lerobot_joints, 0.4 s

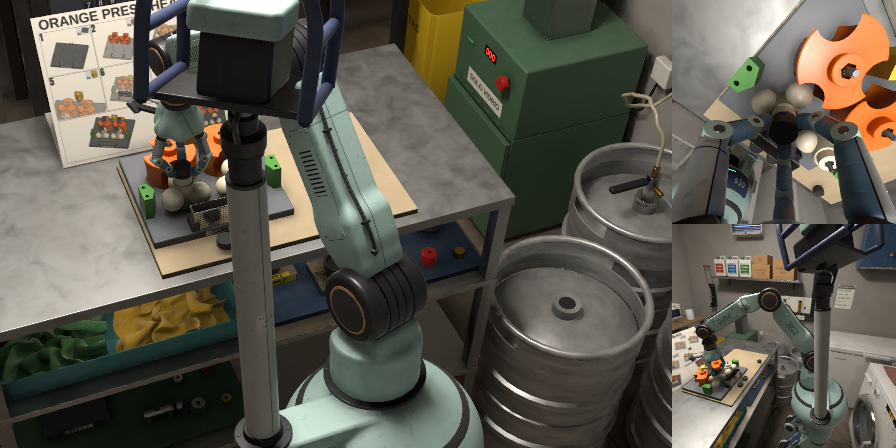R joints -18 25 91 -3 57 92, 493 155 122, -1 0 -100, 30 -96 0, 30, tips 0 -23 146, 19 12 147, -19 12 147. Torso joints 279. Base. Camera -1016 544 1444, 66 -31 -69, -39 -92 4
{"j1.pos": -17.6, "j2.pos": 24.9, "j3.pos": 91.1, "j4.pos": -3.0, "j5.pos": 57.1, "j6.pos": 91.8, "grip.pos": 21, "thumb_x.pos": 0.0, "thumb_y.pos": -23.5, "thumb_z.pos": 146.1, "index_x.pos": 19.0, "index_y.pos": 11.7, "index_z.pos": 146.5, "middle_x.pos": -19.3, "middle_y.pos": 11.6, "middle_z.pos": 146.6, "t1.pos": 279.1, "forward.pos": 0.0, "left.pos": 0.0, "turn_left.pos": 0.0}

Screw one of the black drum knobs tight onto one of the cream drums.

{"j1.pos": -17.6, "j2.pos": 24.4, "j3.pos": 91.8, "j4.pos": -2.6, "j5.pos": 56.4, "j6.pos": 142.8, "grip.pos": 11, "thumb_x.pos": 0.0, "thumb_y.pos": -14.2, "thumb_z.pos": 142.3, "index_x.pos": 6.5, "index_y.pos": 3.6, "index_z.pos": 140.6, "middle_x.pos": -7.2, "middle_y.pos": 2.6, "middle_z.pos": 140.6, "t1.pos": 279.1, "forward.pos": 0.0, "left.pos": 0.0, "turn_left.pos": 0.0}
